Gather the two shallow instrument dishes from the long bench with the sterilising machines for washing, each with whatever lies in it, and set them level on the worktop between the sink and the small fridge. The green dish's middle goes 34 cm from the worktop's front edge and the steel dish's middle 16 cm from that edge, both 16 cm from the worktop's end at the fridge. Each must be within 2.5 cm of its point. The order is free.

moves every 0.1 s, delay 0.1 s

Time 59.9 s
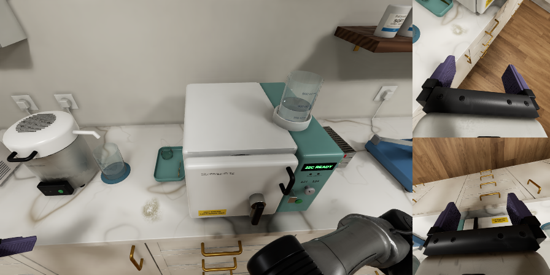C541 R527610263500600500400500493094e597598286 L421604275565561546554505416094e375633197

hold
B500496498
B500486492
B500472485
B500458478
B501447472
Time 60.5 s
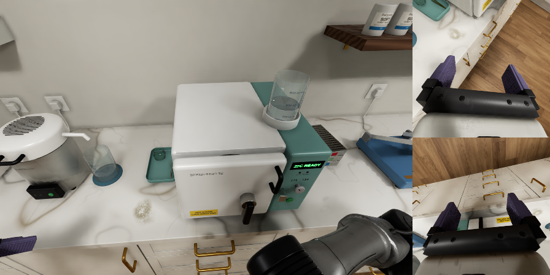C541 R527610263500600500400500493094e595598287 L421604275565561545554505416094e374633196

B502439468
B503436466
B505437467
B507442469
B507450473
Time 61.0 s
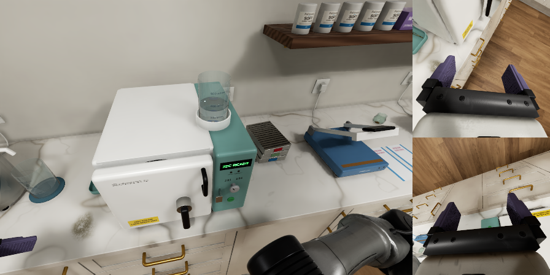C541 R527610263500600500400500493094e593598287 L421605275565561545554505416094e372633195

B505461479
B504474486
B503489494
hold
hold
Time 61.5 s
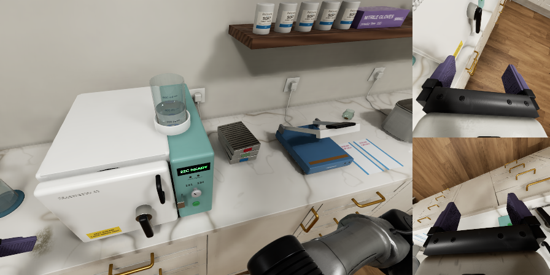C541 R527610263500600500400500493094e597598286 L421605275565561546554505416094e375633197

hold
hold
hold
hold
hold
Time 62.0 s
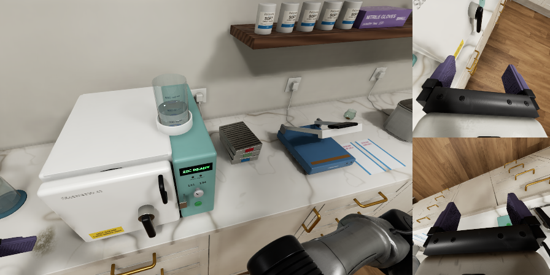C541 R527610263500600500400500493094e597598286 L421604275565561546554505416094e375633197

hold
hold
hold
R499501503499504500460e502497500 L495498503500498500460
R498502508498508500460e506493500 L489497507499495501460
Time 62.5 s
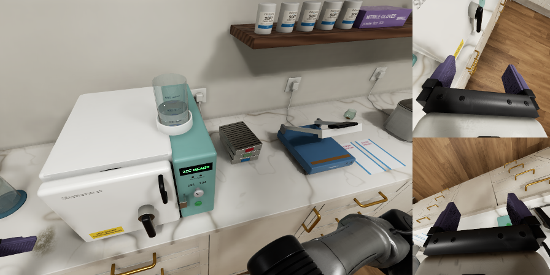C541 R527610263500600500400500494094e597598286 L421604275565561546554505416094e375633197

R496503513496512500460e509488500 L482495512499492501460
R494503515496515500500e510485501 L477494516498490502500
R493504516495518501500e509483500 L473495520498489502460
R492504515495518501460e508485500 L472495522498488502460
R493504515495518502460e507486499 L472497523498487501460
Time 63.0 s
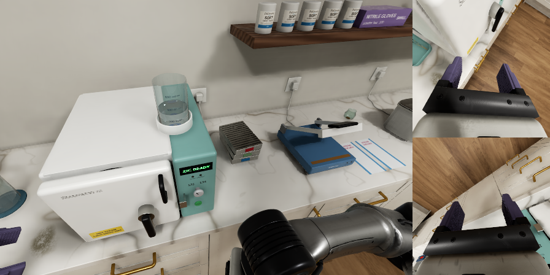C541 R524611270499600493402500519072e601592286 L410602283556564553567504425067e372628199

R493504513496518502460e507485500 L473498524498486502460
R493504513496519502464e504485500 L474500525498486502467
R491504512495518502500e503494500 L474500526498487502500
R491504511495518503500 L474502526498487501500
R491505509496518503500 L475504526497486501500
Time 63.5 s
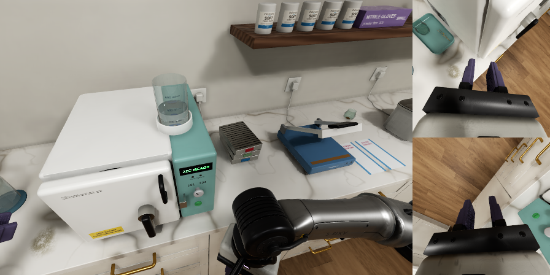C541 R520614276492599485413501549027e603585286 L396601296540567562582503443022e368622204

R491504508496518504500 L476506527497486501500
R490504508496518504500 L477507528498487501500
R490504508497518504500 L478508529498487501500
R490504506497518504500 L479509529498487501500
R490504504497518504500 L480510530498486501500e505499521
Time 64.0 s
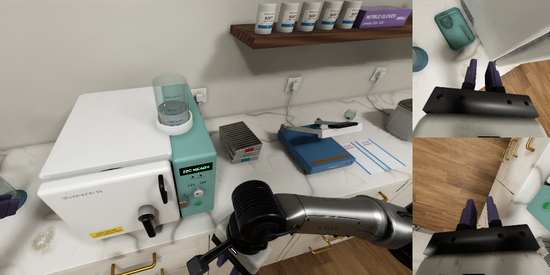C541 R515616281481597483434500575022e604589286 L384605310524571566593502464020e367618211

R490504504497518505500 L480512530497486500500e507501523
R490505503497518505500 L481513531497487500500e508501524
R489505502497519505500 L482515532498487500500e510502525
R488504500498518505500 L483516532498487500500
R488504500499518506500 L484517532498487500500
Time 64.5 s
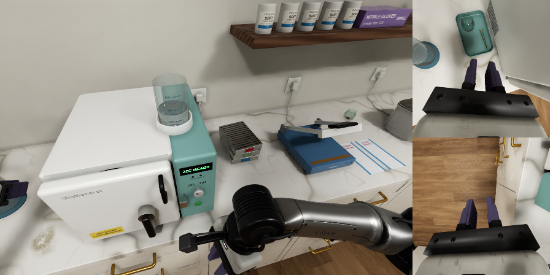C541 R509618282468594486462500592022e604593285 L373611326508574567599501487020e370617223

R488504499499518506500 L485517532498487500500
R488504498499518506500 L486518532498487500500
R488504496499518505500 L487518532498488500500
R488504495499518505500 L488518531498488500500
R488504494500517506500 L489518529498489500500
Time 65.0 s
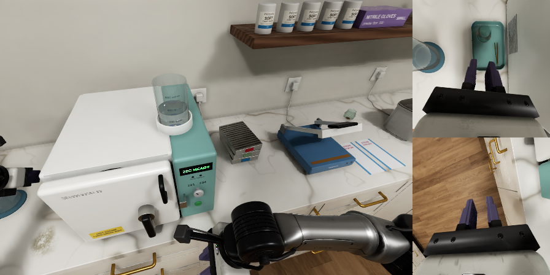C541 R503620281456590497494500600022e603598284 L365620342494577564600500509020e377617237

R489504494501516506500 L492516525498491500500
R491503494501513504500 L494513519499493499500
R493503496500510503500 L496509513500495499500
R496501498 L498505507500497500500
hold
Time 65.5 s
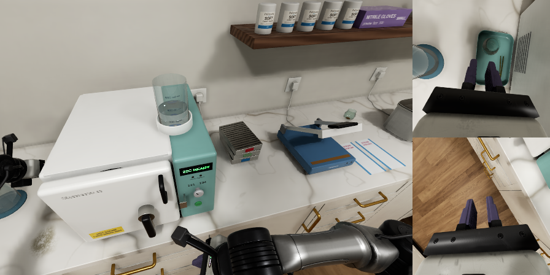C541 R499622278450586509517500598022e600604283 L361627352487578561597500522020e383615248

hold
R500500500500500500500
L500501500
L498508503
L496518506500499500500
L494529509500498500500
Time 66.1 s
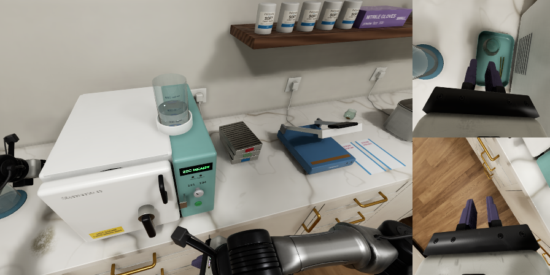C541 R498622278449586509518500598022e600604283 L361628353486578560597500523020e384615248

L493537510500497500500e513508507
L495540510e515508508
L497538508
L498530506
L498522503
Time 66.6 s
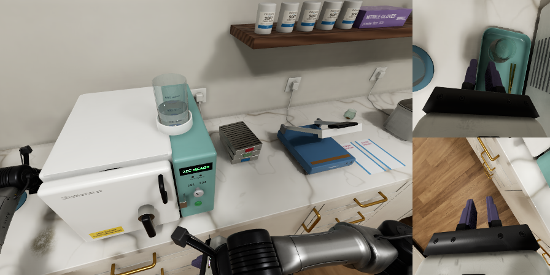C541 R498622278450586509517500598022e600604283 L358646358484579560597500526020e390618253

L499516502
L500513501
L500508501
L500503500
hold
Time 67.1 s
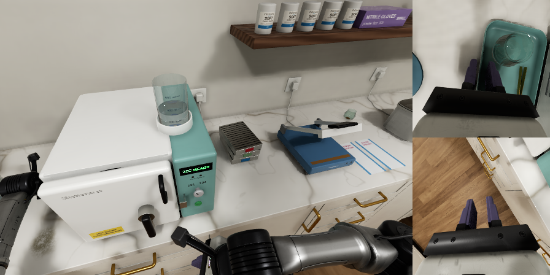C541 R498622278450586509517500598022e600604283 L358655359484579560597500526020e392619254

hold
L500500500500500501480
hold
hold
hold
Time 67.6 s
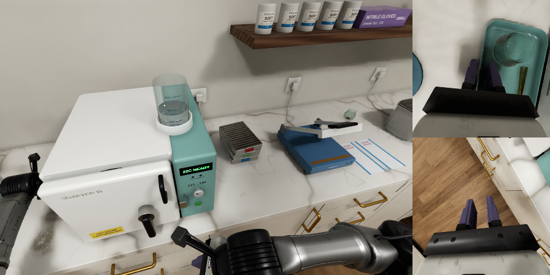C541 R498622278449586509517500598022e600604283 L358655359483578560597501526020e392619254

hold
hold
R502500501500501500500 L500498500
R510501506500504500500 L500490498
R520502513500507500500e521495491 L499480495
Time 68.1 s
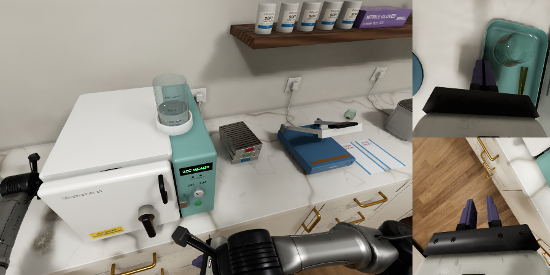C541 R499622279450586509518500598022e600604283 L358654359483578560597501526003e392619254

R532502520500512500500 L497470486
R542503525500516500500 L495465475
R549504526500518500500 L492468462501499499500e474508463
R551504525500519500500 L490475453e473509457
R552504523500519500500 L490481448e473507452
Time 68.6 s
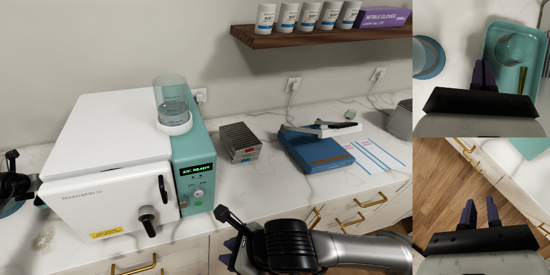C541 R519624290453586521542500591022e617602274 L355639347483578560596501527003e383620243

R552504521501519500500 L490485447
R553504518501519499500 L490488446
R554505516500519499500 L491489445
R554504514500519500500 L496490445e481495446
R554504512500520500500 L501491446e486496447
